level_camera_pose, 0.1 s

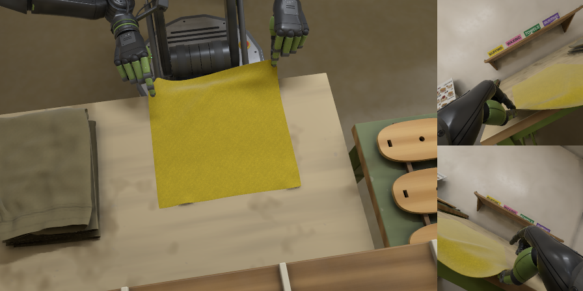R -151 894 500, 32 60 -73, 9 -79 -61, 41, tips 15 8 125, 15 84 125, 7 43 74, -10 40 66, -21 39 59. L 133 877 564, -12 82 -56, -12 55 83, 0, tips 15 -39 125, 18 -51 125, 7 -45 63, -10 -43 56, -22 -42 51. Base. Camera 931, 0 93 37, 100 0 0
R462724375532560427509421439041t500500500i500500500m500500500r500500500l500500500 L533719391488582444488555583000t500500500i500500500m500500500r500500500l500500500 B500500500

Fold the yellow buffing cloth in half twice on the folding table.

R462724375532560427509421439036t500503500i500495500r500500499 Lt501485495i502513495m500500501l501500500
